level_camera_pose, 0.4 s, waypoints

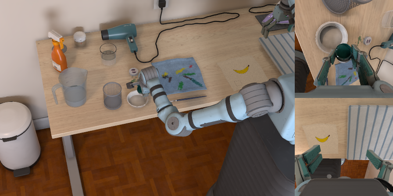R 648 1219 1456, 0 100 0, 96 0 28, 120. L 32 1346 1201, -8 88 47, -27 -47 84, 42. Camera 1415, 3 76 65, 100 -4 0
R662805614500600500596500528120 L508836550492588547473453584042

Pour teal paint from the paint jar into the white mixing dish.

L507837550499580560452447570032
